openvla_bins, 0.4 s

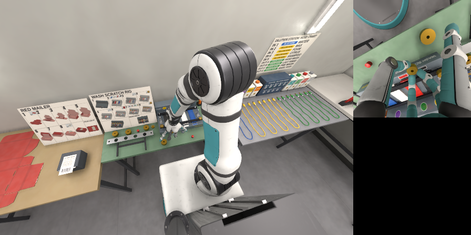R -30 99 842, -7 49 87, -39 -81 43, 22, tips 0 -19 146, 100 -32 140, 11 15 146, -12 15 146, -94 -31 143. Base. Head -14 54. Camera 837, 0 -58 -81

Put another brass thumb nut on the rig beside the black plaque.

106 91 124 137 146 159 12 128 128 128 128 128 128 128 128 128 128 128 128 128 128 128 128 128 128 128 128
